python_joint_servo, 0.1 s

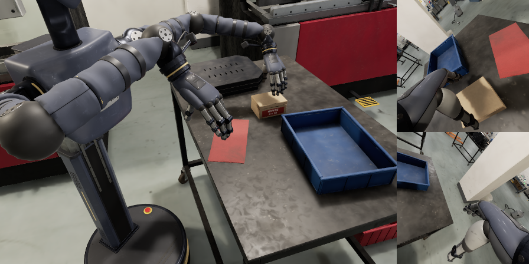R joints 109 18 -85 106 -106 95 -93, 493 16 1197, 0 0 -100, 100 0 0, 96, tips 15 -12 123, 21 106 124, 4 106 125, -13 107 122, -28 104 102. L joints 44 88 -56 64 130 -68 -79, 432 613 979, 0 0 -100, -71 70 0, 96, tips 16 13 123, 21 -106 124, 4 -107 125, -13 -109 120, -28 -106 101. Torso joints 747. Camera 810 -461 1616, -46 64 -61, 84 54 -8
right.servo_j([1.908, 0.312, -1.476, 1.854, -1.853, 1.649, -1.624])
right.gripper.move(0.096)
right.move_thumb(0.015, -0.012, 0.123)
right.move_index(0.021, 0.106, 0.124)
right.move_middle(0.004, 0.106, 0.125)
right.move_ring(-0.013, 0.107, 0.122)
right.move_little(-0.028, 0.104, 0.102)
left.servo_j([0.772, 1.528, -0.972, 1.124, 2.273, -1.196, -1.384])
left.gripper.move(0.096)
left.move_thumb(0.016, 0.013, 0.123)
left.move_index(0.021, -0.106, 0.124)
left.move_middle(0.004, -0.107, 0.125)
left.move_ring(-0.013, -0.109, 0.120)
left.move_little(-0.028, -0.106, 0.101)
torso.move(0.747)

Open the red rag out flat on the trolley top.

left.move_thumb(0.016, 0.011, 0.124)
left.move_ring(-0.013, -0.107, 0.122)
left.move_little(-0.028, -0.103, 0.103)
